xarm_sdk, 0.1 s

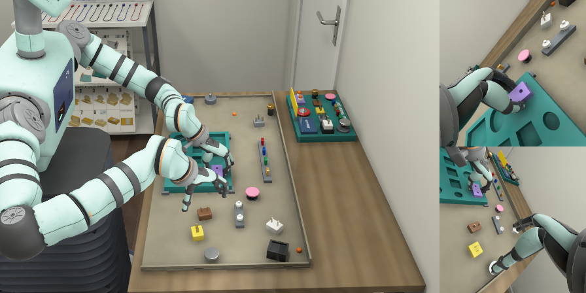R 485 -286 948, 0 0 -100, 85 52 0, 81, tips 13 -10 103, 18 89 104, 3 89 105. L 519 -60 846, -1 0 -100, -100 -1 1, 28, tips 13 -18 104, 18 -58 106, 3 -59 105. Base. Camera 513 -1069 1670, 1 81 -59, 100 -2 -1
right.set_servo_cartesian([484.7, -286.2, 947.6, 180.0, -0.2, 121.4])
right.set_gripper_position(850)
right.move_thumb(12.6, -10.3, 103.3)
right.move_index(17.8, 89.0, 104.3)
right.move_middle(3.4, 89.5, 105.3)
left.set_servo_cartesian([518.8, -60.0, 846.3, 179.2, 0.2, -89.3])
left.set_gripper_position(297)
left.move_thumb(13.1, -17.8, 104.5)
left.move_index(17.9, -58.3, 105.6)
left.move_middle(3.3, -58.9, 105.2)
base.move(0.0, 0.0, 0.0)

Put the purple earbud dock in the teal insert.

right.set_servo_cartesian([484.6, -286.0, 947.7, 180.0, -0.2, 121.4])
right.move_thumb(12.6, -10.2, 103.3)
left.set_servo_cartesian([518.3, -60.0, 845.8, 179.1, 0.2, -89.3])
left.set_gripper_position(320)
left.move_thumb(13.1, -15.8, 104.5)
left.move_index(17.8, -58.6, 105.3)
left.move_middle(3.4, -59.3, 105.1)
base.move(-0.2, 0.1, 0.0)
